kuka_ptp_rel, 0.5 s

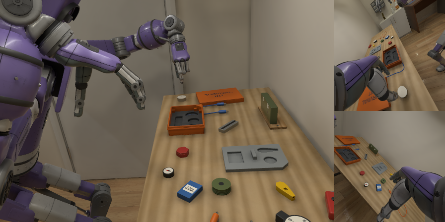R joints 8 69 91 133 101 -115 24, 274 -400 251, 0 0 -100, 100 0 0, 96, tips 15 -12 123, 21 106 124, 4 106 125, -13 107 122. L joints 106 44 -56 86 105 -87 -53, 539 153 102, 0 0 -100, 5 100 0, 36, tips 15 -12 124, 15 -82 125, 6 -44 74, -10 -40 66. Torso joints 305. Base. Camera 307 -918 451, 14 90 -41, 97 -20 -11

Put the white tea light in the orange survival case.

L: PTP_REL {A1 -2.79, A2 -1.51, A3 -0.44, A4 -3.96, A5 0.02, A6 -1.45, A7 -9.37}
L: GRIP(36.0)
